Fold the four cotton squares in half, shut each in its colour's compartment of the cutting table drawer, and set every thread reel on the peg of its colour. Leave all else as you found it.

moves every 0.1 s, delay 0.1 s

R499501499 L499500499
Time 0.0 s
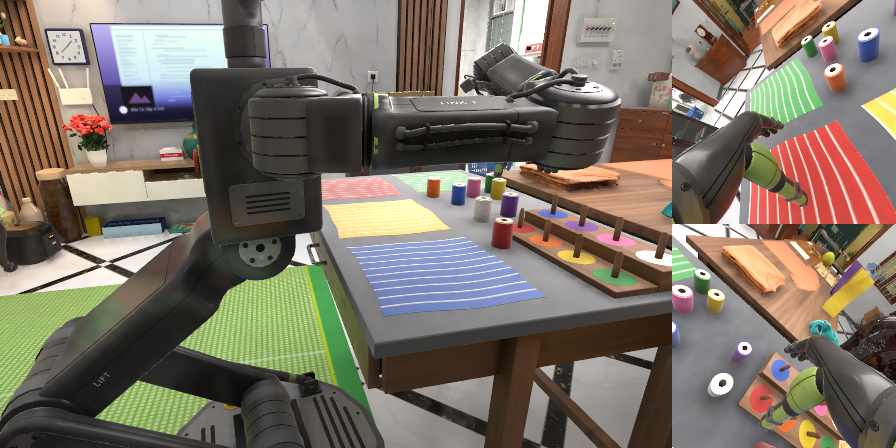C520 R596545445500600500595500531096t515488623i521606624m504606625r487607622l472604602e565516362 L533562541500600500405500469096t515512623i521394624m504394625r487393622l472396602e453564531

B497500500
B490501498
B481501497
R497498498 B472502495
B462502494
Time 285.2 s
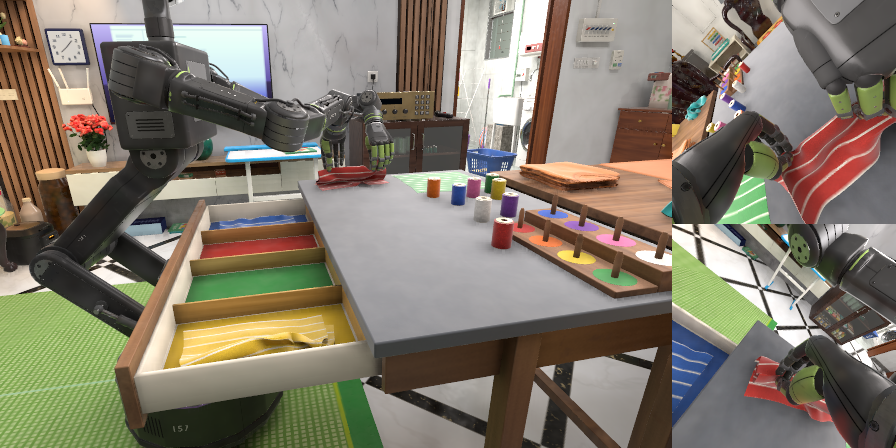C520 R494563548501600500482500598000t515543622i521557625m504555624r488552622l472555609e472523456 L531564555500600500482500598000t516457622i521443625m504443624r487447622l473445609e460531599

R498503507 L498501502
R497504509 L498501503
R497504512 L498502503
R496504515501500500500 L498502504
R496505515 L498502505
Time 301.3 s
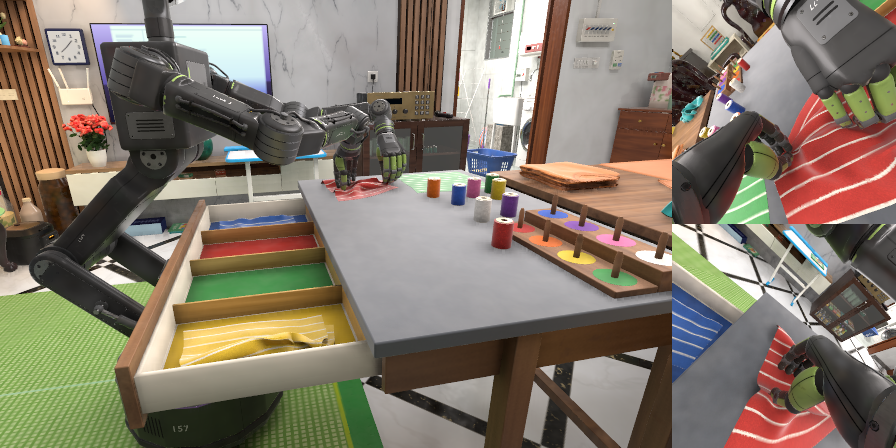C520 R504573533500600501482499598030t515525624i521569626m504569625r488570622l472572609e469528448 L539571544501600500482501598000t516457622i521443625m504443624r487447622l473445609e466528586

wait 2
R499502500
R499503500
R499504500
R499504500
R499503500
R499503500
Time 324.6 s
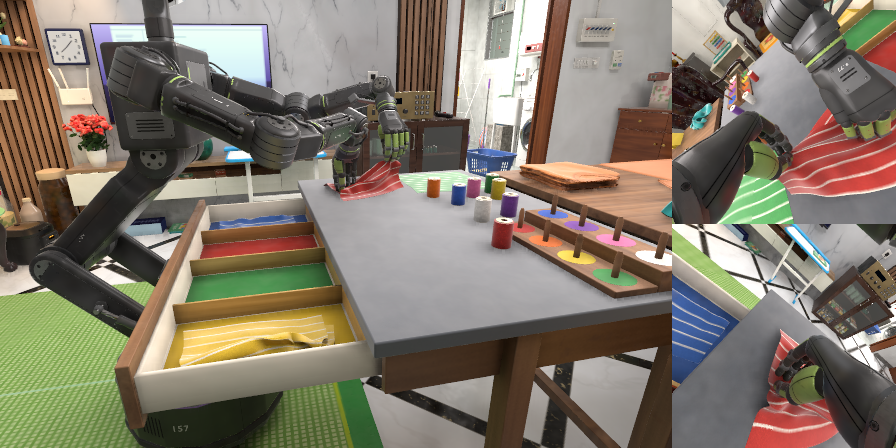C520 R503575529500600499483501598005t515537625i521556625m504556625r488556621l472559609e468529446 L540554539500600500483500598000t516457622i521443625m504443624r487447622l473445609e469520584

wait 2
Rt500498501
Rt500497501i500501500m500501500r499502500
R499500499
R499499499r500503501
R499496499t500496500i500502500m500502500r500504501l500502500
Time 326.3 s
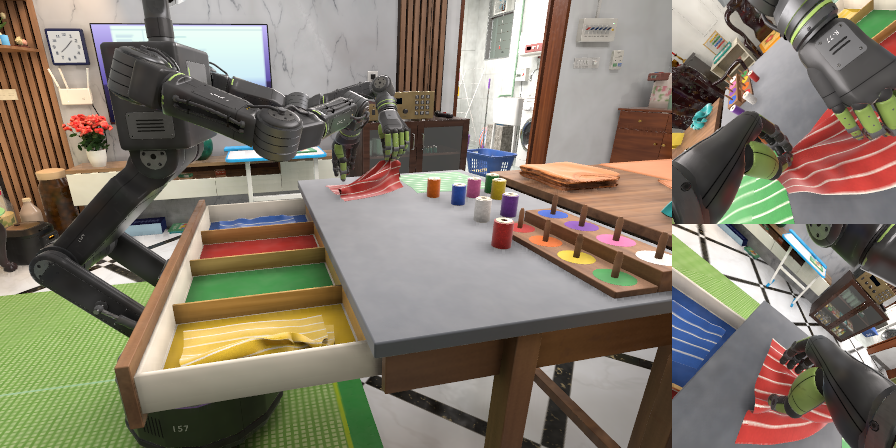C520 R503564529500600500482500598055t515512624i521582625m504582625r487582622l472584610e470525445 L540554540500600500483500598000t516457622i521443625m504443624r487447622l473445609e469520584

hold
Rm500502500
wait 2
Rt500501500i500499500m500499500l500501500
R499501499500502500500r500499500l500499501
R499501498500505500500r500497500
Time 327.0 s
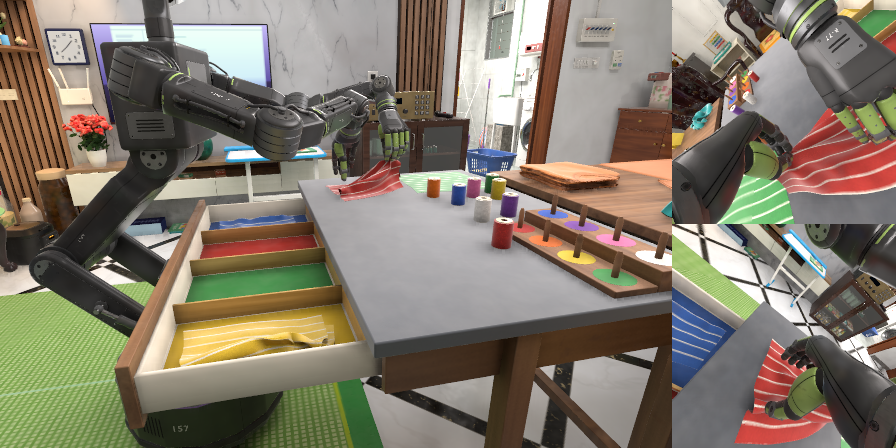C520 R503563529500600500482500598069t515505624i521589625m504589625r487590622l473590609e470525444 L540554540500600500483500598000t516457622i521443625m504443624r487447622l473445609e469520584

R500501496500507500500t500505500i500497500m500499500 L499501499
R500500496500510500500i500495500m500495500r500496500l500497500 L500502499
R500500495500513500500r500496500 L500502500
R500500494500515500500t500502500i500499500m500499500r500494500l499496499 L499502500
R501499494500515500500t500507500i500496500m500499500r500495500 L498502500501499499500
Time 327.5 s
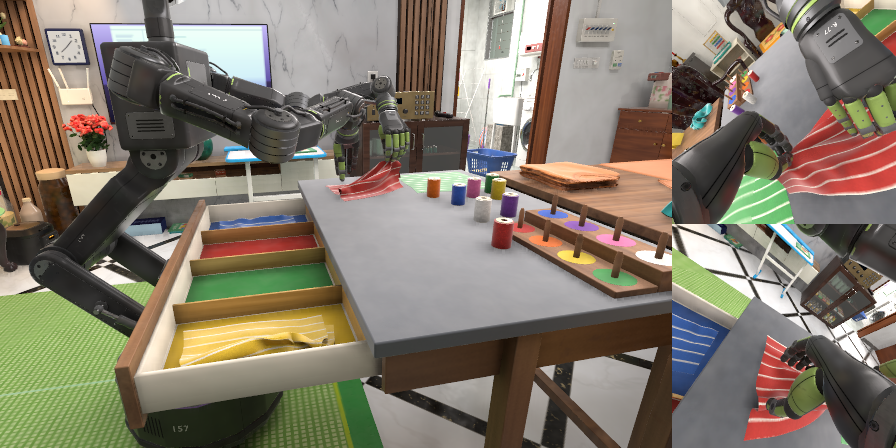C520 R504563527499600500501500600060t515510624i521584625m504584625r487585622l474583611e468526439 L540554539500600500483500598000t516457622i521443625m504443624r487447622l473445609e469520584

R501500494500516499500t500504500i500495500m500495500r500495500l499497498 L498502500
R501501494500516499500t500504500m500495500r500495500e497497488 L498502500
R501500494500516500500t500504500i500495500m500494500r500495500l500495500
R502500494500515500500i500495500m500495500r500495500 L499502500m500502500
R501501495500515500500t500504500i500495500m500495500r500494500l500494500 L499502500
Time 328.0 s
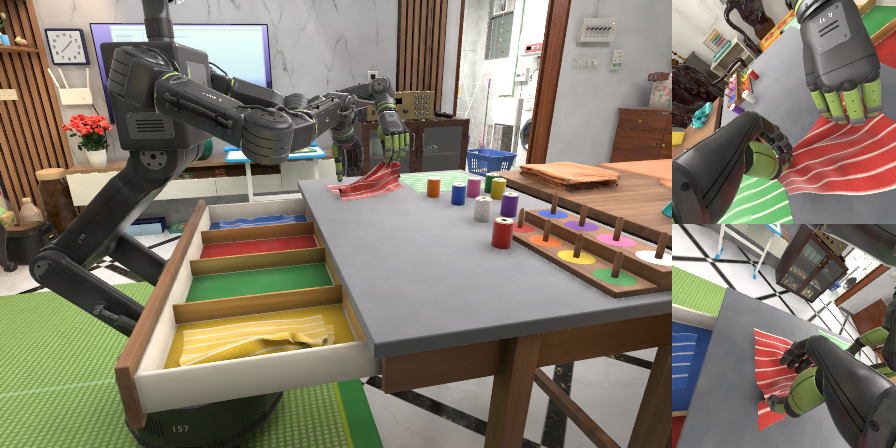C520 R505563524500600500532500595048t515516624i521578625m504579625r487577622l472579609e466525433 L540555539501600500482500598000t516457622i521443625m504443624r487447622l473445609e468521585

R500501494500516500500t500504500i500495500m500495500l500495500 L498503499
R500501494500516500500t500504500i500495500m500495500r500494500l500495500 Lr500501500l500501500
R500501495500516500500t500504500i500495500m500495500l500496500 L499502500
R501501494500516499500t500504500i500495500m500495500r500495500l500495500 L499502499
R501502494500515499500t500504500i500495500m500495500 L499502499
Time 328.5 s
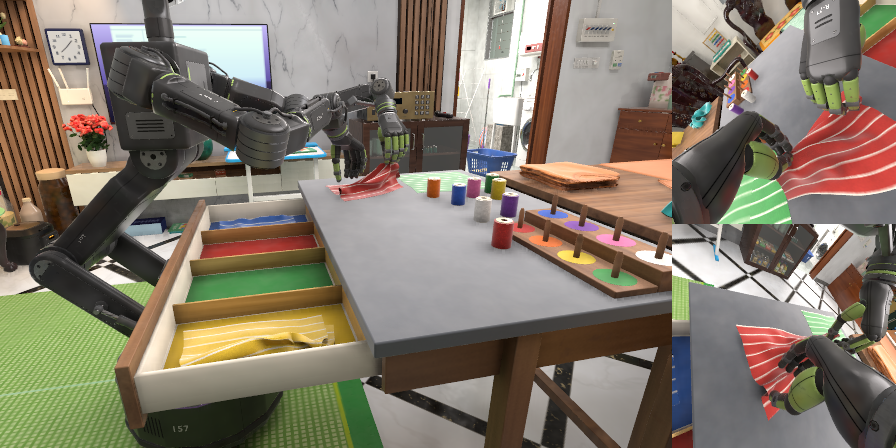C520 R506563521500600500559500581035t515521624i521570625m504571625r487569622l472572609e464527431 L540556539501600500482500598000t516457622i521443625m504444625r487448622l473446609e468522584

R501502494500516500500t500505500i500495500m500495500r500495500l500495500 L498502499
R501503494499516500500t500505500i500496500m500495500 L498502499
R501503495499515500500t500505500i500495500m500495500r500495500l500495500 L499503500
R501503495500515500500t500505500m500495500
R501503495500516500500t500505500i500495500m500494500r500496500l501495500 L499502500
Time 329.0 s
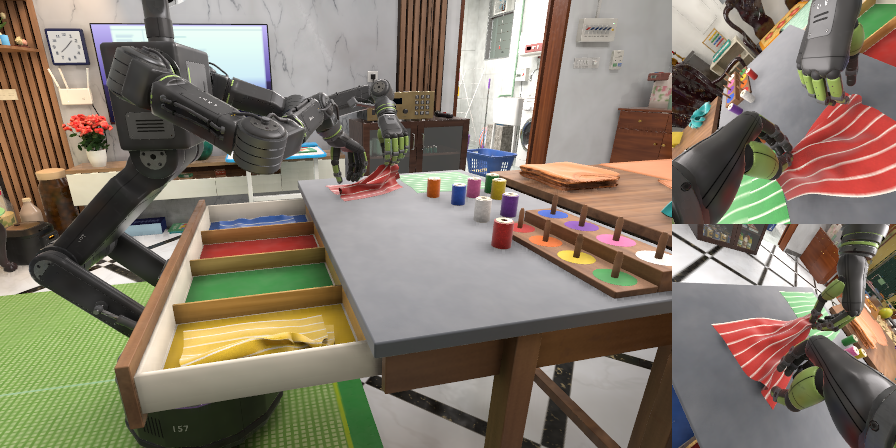C520 R507564517500600500580500560021t515528625i521563626m504564626r487563622l472565609e463529431 L539557539501600500482500598000t516457622i521443625m504444625r487448622l473446609e468522584

R500503495500516500500t500505500 L498502499
R500503495500516500500t500505500i500495500m500495500r500496500l500496500e502501505 L498502499
R500503495500516500500t500505500 L499502500
R500504495499515500500t500502499i500498499m500499499r500493500l500494500 L499503501
R500508495499514500500t500507498i500496499m500497499r500493499l500493500 L499503500
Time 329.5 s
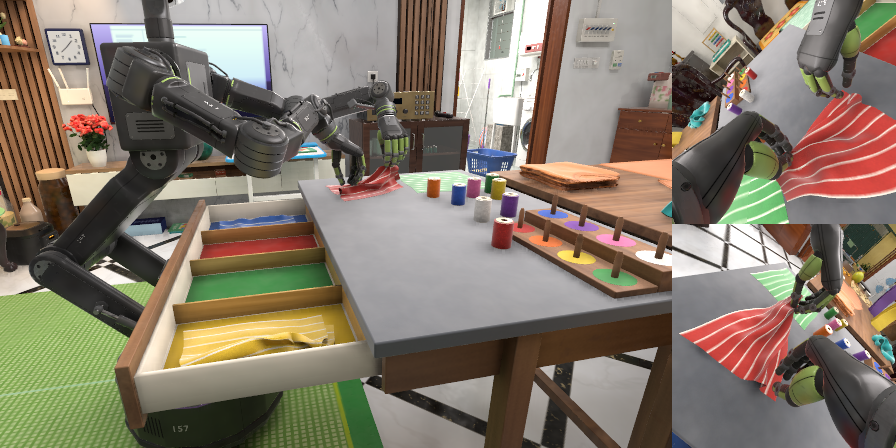C520 R508566514500600501595500532007t516535625i521557626m504557626r487558622l472559609e463532434 L539558539501600500482500598000t516457622i521443625m504444625r487448622l473446609e468523584

R501513496500512500500t499505500i500495500m500495500l500495500 L499503500
R500515499500507500500t499503501i500497501m500496501l500497500
R499514500t500502501i500496500m500496500 L498502500
R499512500t500503500i500498500m500499500
R499509500t501506498i499496499m500498499 L499501500
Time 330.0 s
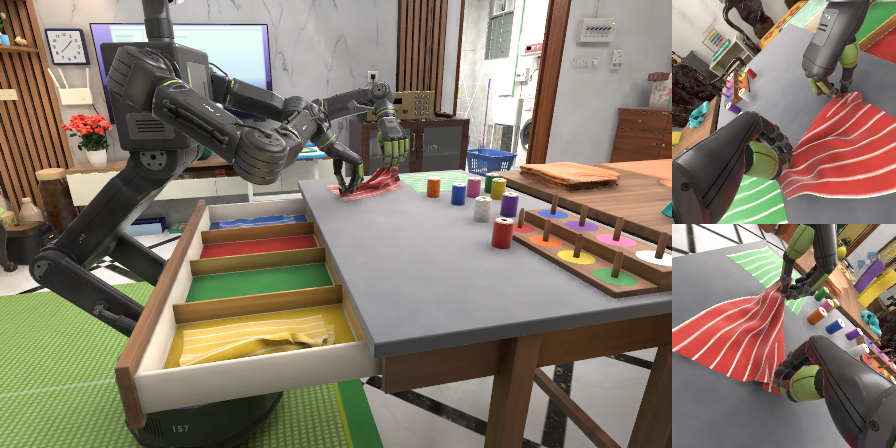C520 R508572513500600500598500518000t515540625i521552626m504552625r487551621l472553609e462536435 L539559539501600500482500598000t516457622i521443625m504444625r487448622l473446609e468524584

R499504500t501510497i499493498m500497499
Rt501513495i499491497m500496498
hold
Rm500497499
hold
R499502500t502511496
Ri499492497
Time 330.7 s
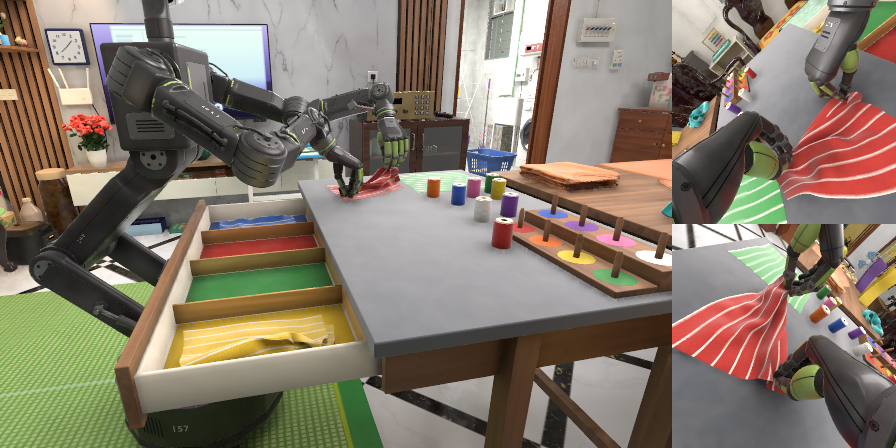C520 R508574513500600500598500518000t514543624i521551626m504550625r487551621l472553609e461536435 L539559538501600500482500598000t516457622i521443625m504444625r487448622l473446609e468524584

R499503500t502510496i499493497
hold
R500502500
R500502500t502511496i499492497
R499503500
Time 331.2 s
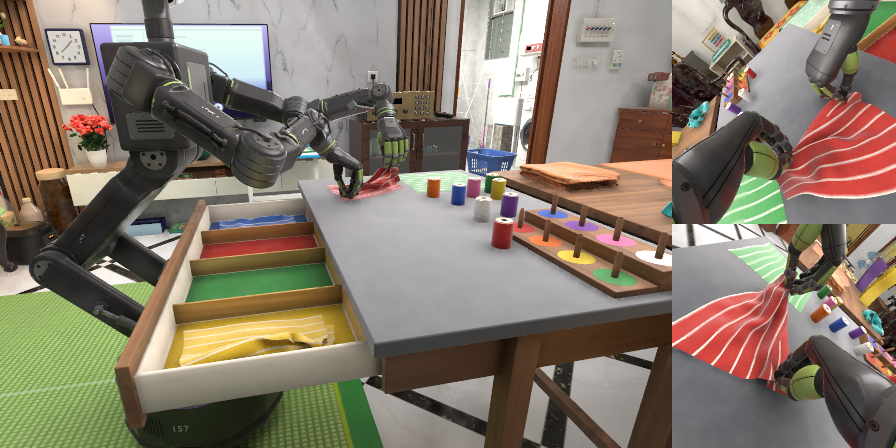C520 R508575513500600500598500518000t514543623i521551626m504550625r487551621l472553609e461537435 L539559538501600500482500598000t516457622i521443625m504444625r487448622l473446609e468524584

R499503499i499491497m501497499r500496500l500498500
R499503496l500496500
R499503492
R499503490
R499503490t502512496
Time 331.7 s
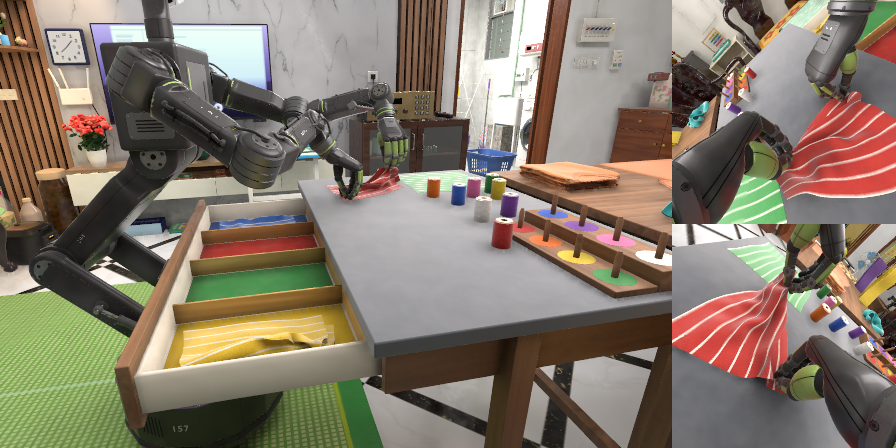C520 R508575512500600500598500519000t514543624i521551626m505549625r487548621l472549609e460537433 L539559539501600500482500598000t516457622i521443625m504444625r487448622l473446609e468524584

R500503489
R500503489
R500503489
R499503489
R499503489
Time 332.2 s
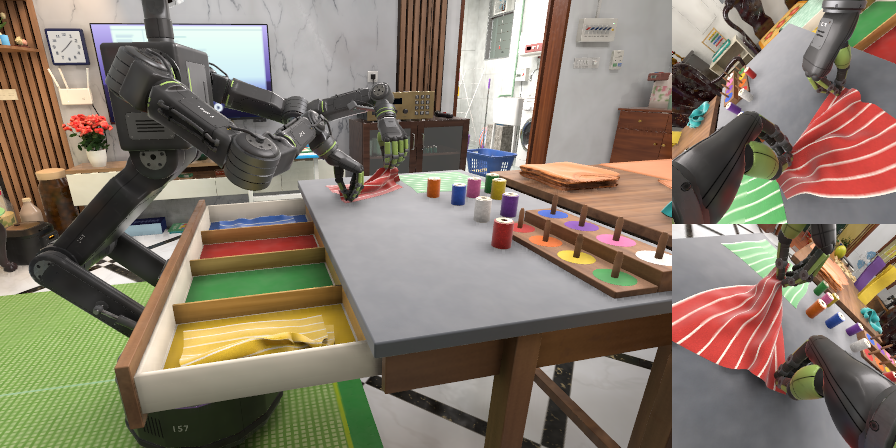C520 R508575507500600500598500519000t514543624i521551626m505549625r487547621l472549609e458536429 L539559539501600500482500598000t516457622i521443625m504444625r487448622l473446609e468524584

R500503490
R500503489
R499503490
R499503493
hold
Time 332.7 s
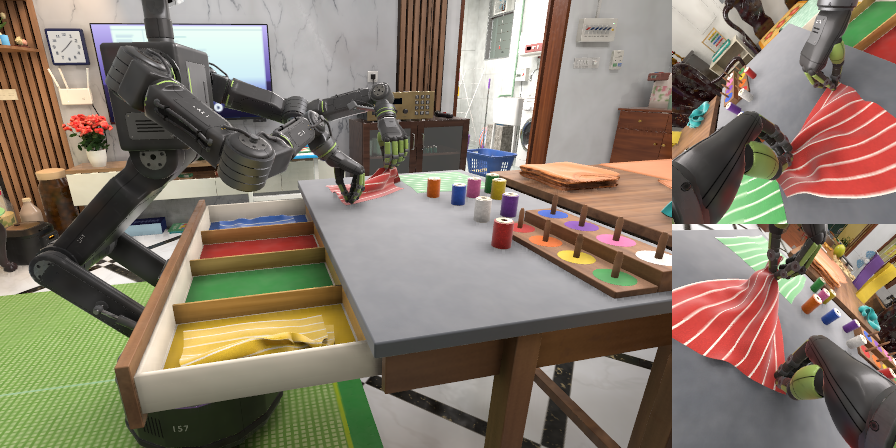C520 R508575503500600501598500519000t514543624i521551626m505549625r487547621l472549609e457536426 L539559538501600500482500598000t516457622i521443625m504444625r487448622l473446609e468524584

hold
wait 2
R499500499t502510496i499493497l500501500
R499496499499501500500t501504498i500499499m500501499r500504501l500504500
R499490501t501492500i500506499m499509499r500508500l499514501
R498486505t500494501i500506500m499507500r500508500l501508500
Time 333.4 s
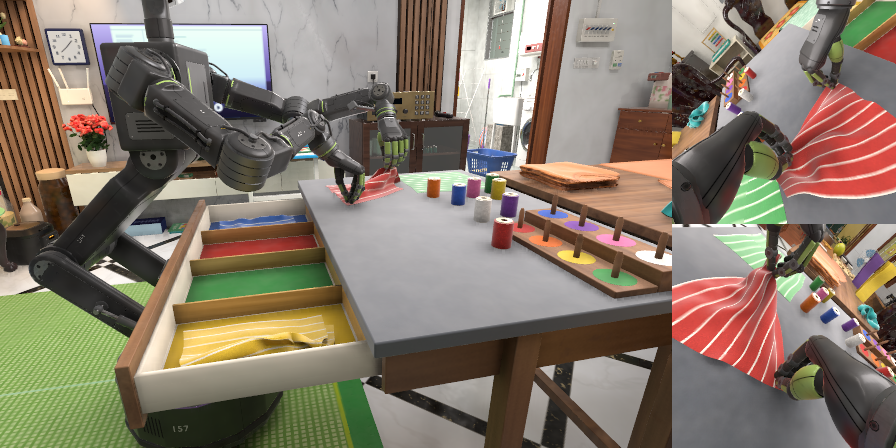C520 R508574502500600500598500518000t515543624i521552626m505550625r487549622l472551609e457535426 L539559538501600500482500598000t516457622i521443625m504444625r487448622l473446609e468524584

R496487510t500484501i500514501m500511501r500516500l501515500
R495490516t500493501i500507501m500506501r500508500l501505499
R495493520t500487500i500512500m500513500r501510500l499512500
R495496521t500497500i500502499m500504500r500503500l500503500
R494498522t500490500i500510499m500511500r500511500l500511500
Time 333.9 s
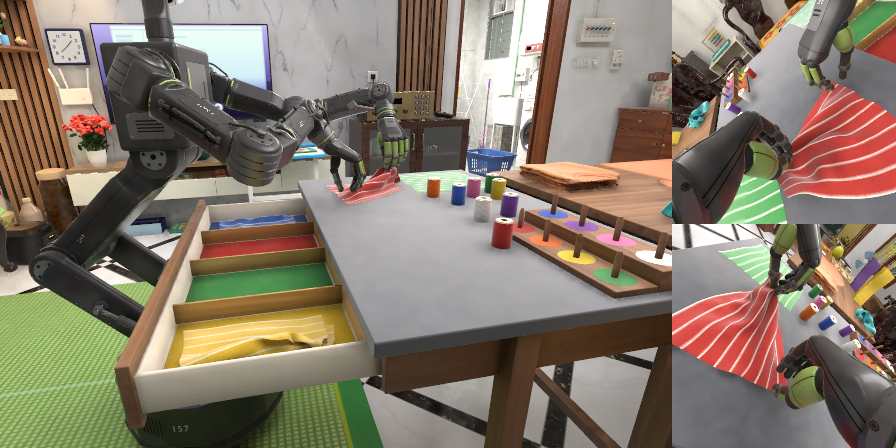C520 R507568510500600500598500518023t515528625i521566626m504565625r488564621l472568609e461534433 L539559538501600500482500598000t516457622i521443625m504444625r487448622l473446609e468524584

R494498521t500497500i500503500m500503500r500505500l501503500
R494498518t500491500i500509500m500509500r500510500l500509500e507497517
R495498515t500496500i500503500m500503500r500503500l500503500
R497499512t500494500i500506500m500506500r500506500l500506500
R498500508
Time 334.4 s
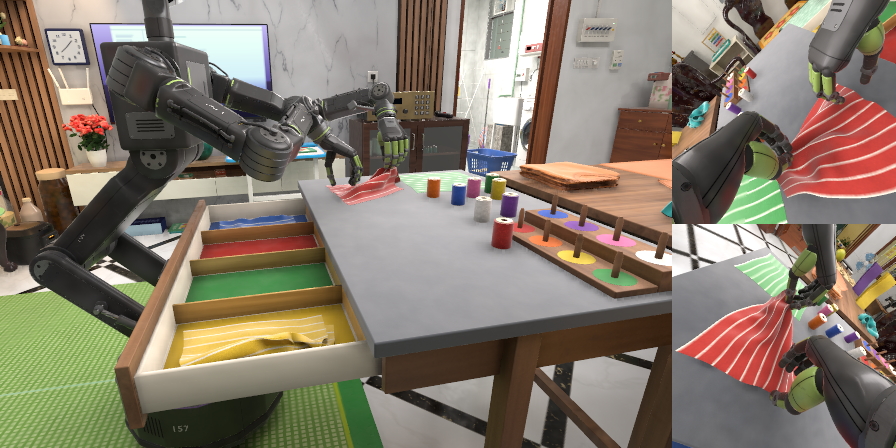C520 R504566520500600500598500518040t515519625i521574625m504574625r487575622l472577609e464534442 L539559539501600500482500598000t516457622i521443625m504444625r487448622l473446609e468523584

R498500504
R499500501
hold
hold
R498502501
R497503501500500501500
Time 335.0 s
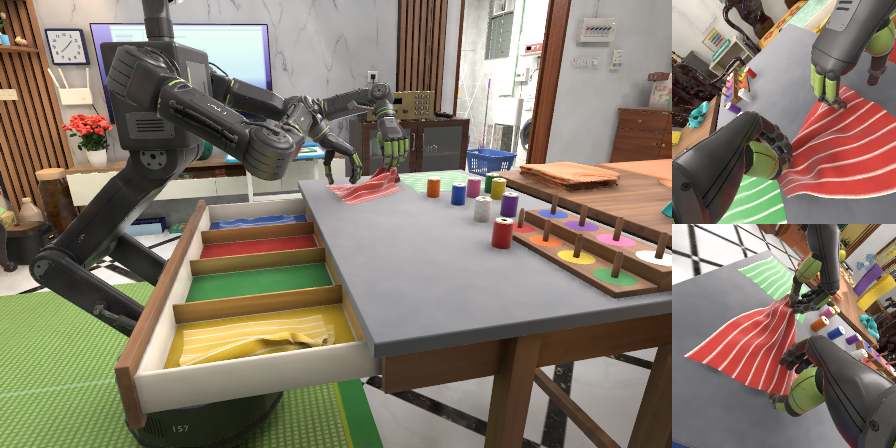C520 R504566522500600500598500518046t514517625i521577626m504577625r487578621l472580609e465535443 L539559538501600500482500598000t516457622i521443625m504444625r487448622l473446609e468523584

R495505502
R493506502500500501500
R492509504500500502500
R492511505
R494512503500500501500
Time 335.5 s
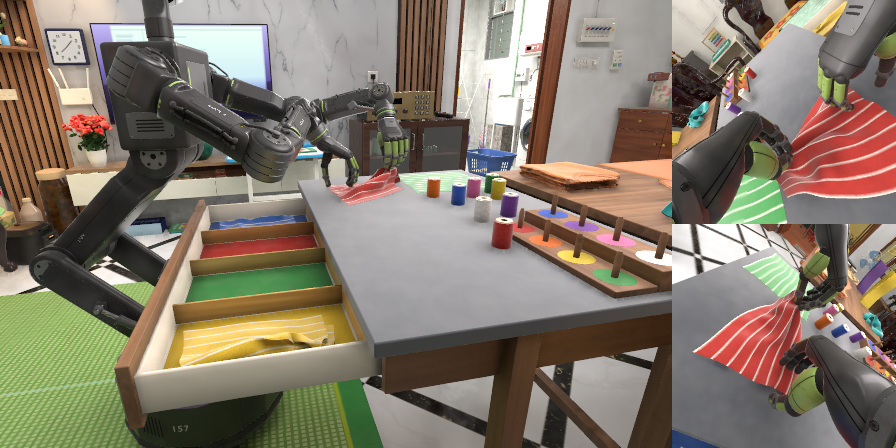C520 R501569523497600500598503518046t514517625i521577626m504577625r487578621l472580609e464537445 L539559538501600500482500598000t516457622i521443625m504444625r487448622l473446609e468523584

R497511500
R499509499
R499506499
hold
R499501500
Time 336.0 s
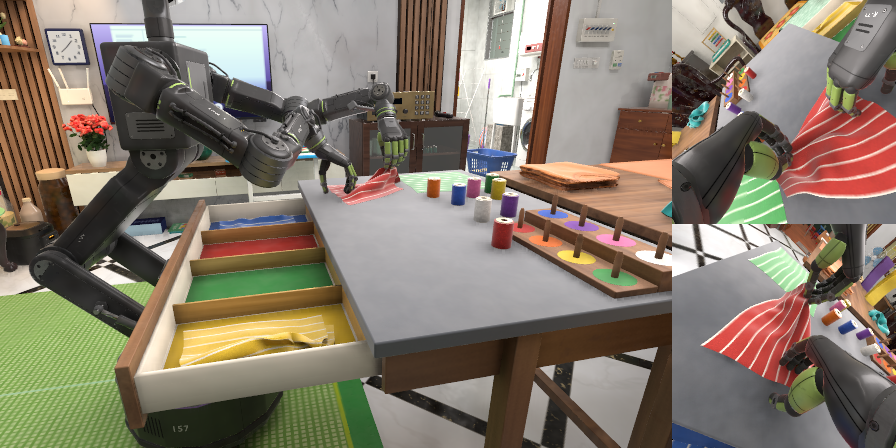C520 R500574524497600500598504518046t514517625i521577626m504577625r487578621l472580609e463539445 L539559538501600500482500598000t516457622i521443625m504444625r487448622l473446609e468523584

hold
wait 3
R499501500
R499502500
R499503500
R499503500
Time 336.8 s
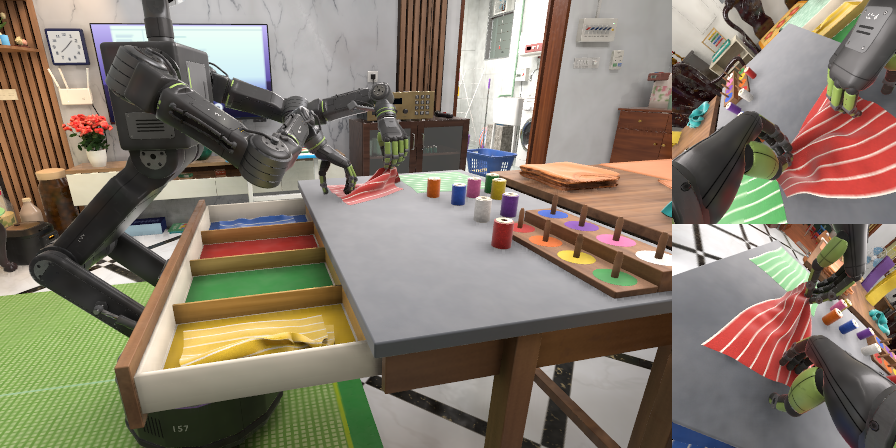C520 R500574524497600500598503518046t514517625i521577626m504577625r487578621l472580609e462539445 L539559539501600500482500598000t516457622i521443625m504444625r487448622l473446609e468523584

R499503500
R499503500
R499504500
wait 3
B496499500
B484497500
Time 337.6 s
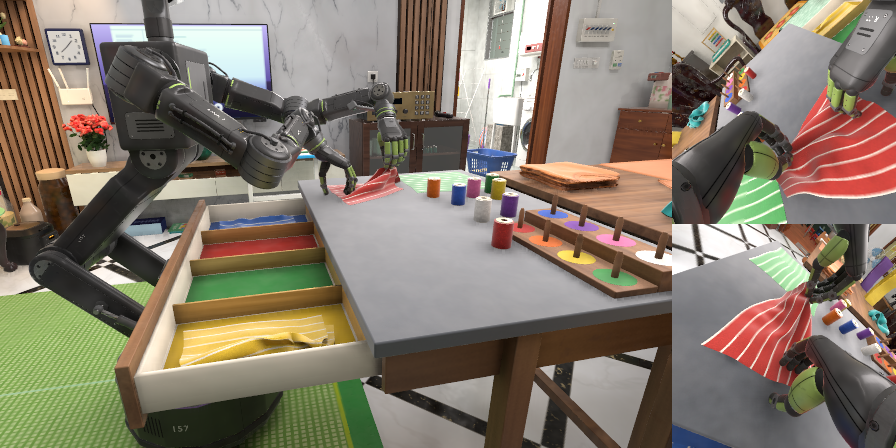C520 R500575524497600500598503518045t514517625i521576625m504577625r487578621l472580609e462539444 L539559538501600500482500598000t516457622i521443625m504444625r487448622l473446609e467523584

B468495499
B456494499
Rm501493500 B452493499
Ri500498500m501492500 B456493500
R501504499i500499500 B468495500
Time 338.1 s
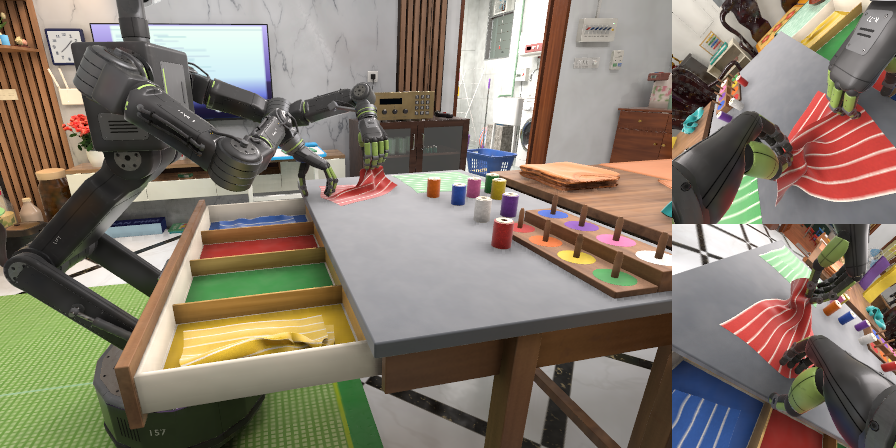C520 R479575520498600500598502518047t514517625i521578626m504580626r487578621l472580609e440539440 L518558535501600500482500598000t516457622i521443625m504444625r487448622l473446609e445524580

Rm500495500 B485498500
hold
Rm499500500
Ri500503500m499504500
Ri501506501m499506501
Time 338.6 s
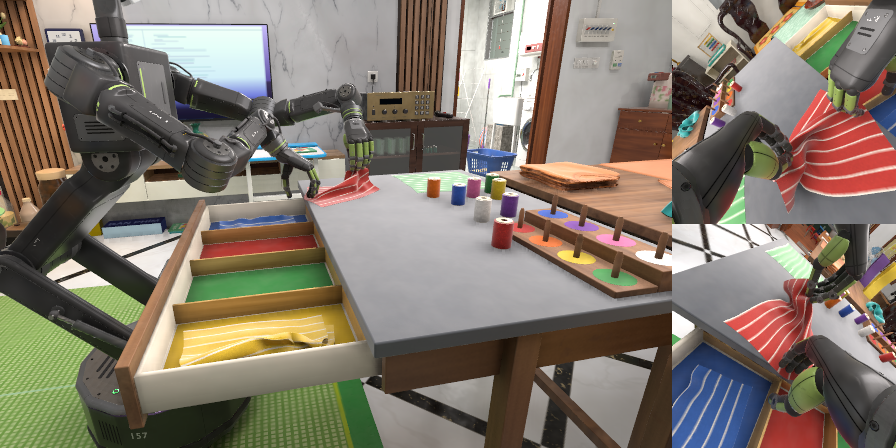C520 R474575519497600500598503518041t515516625i521572625m504572625r487578621l472580609e436539440 L514559533500600500482500598000t516457622i521443625m504444625r487448622l473446609e442523579

Ri501507501m500506501
Ri501507501m500506501
Ri501507501
Rm500505501
Ri501507501
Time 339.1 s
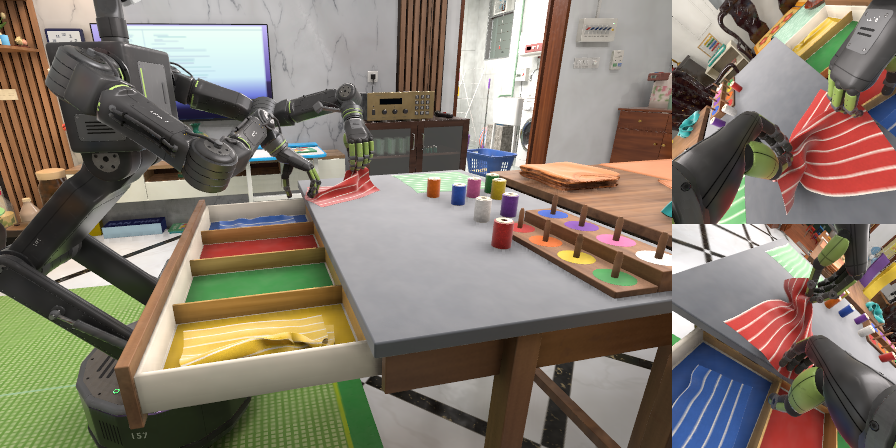C520 R474575519497600500598503517044t515517625i521575625m504576625r487578621l472580609e436539440 L513559533501600500482500598000t516457622i521443625m504444625r487448622l473446609e442523579

R499501500500500500500i501508501
R500500500 L499501499
R500499501i500506500 L499502499
R500496501 L498502497
R500494501i500500499m500499500 L497502496
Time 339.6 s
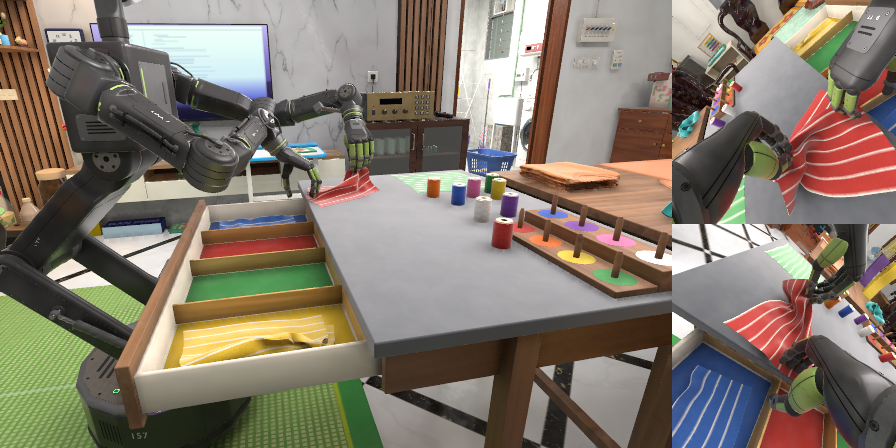C520 R474574519497600500598503517050t515517625i521582626m504580626r487578621l472580609e436539440 L513560533501600500482500598000t516457622i521443625m504445625r487448622l473446609e442524579

R503495502500499500500i500496500m500497500 L496503495
R507497502i500495500 L495503495t500494498
R510498502 L496503496
R511500502 L497503498
R508502502500500500500 L497503498
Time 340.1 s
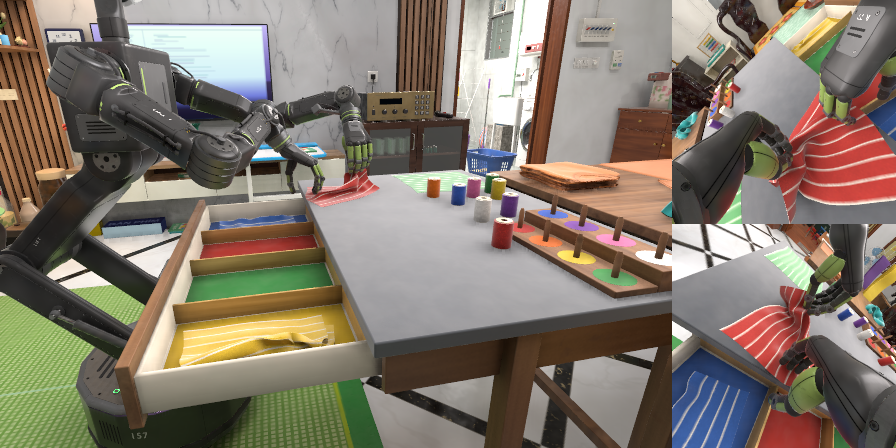C520 R477572520497600500598503518046t515516625i521578626m504577626r487578621l472580609e438537442 L512561531501600500482500598000t516457622i521443625m504445624r487448622l473446609e441526579

R505504501 L497503498m500501499
R503505500 L497502498
R500505500 L497501499
hold
L499501500
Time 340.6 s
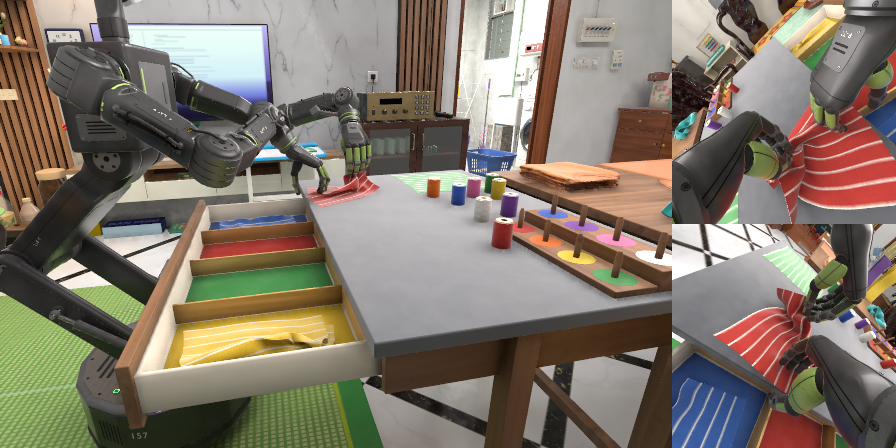C520 R480573521497600499598503518046t515516625i521578626m504577626r488576621l472580609e438538443 L511562530501600500482500598000t516457622i521443625m504445624r487448622l473446609e441527579

R500502499
Rr500502501
hold
Rr499503501
Rr499503500
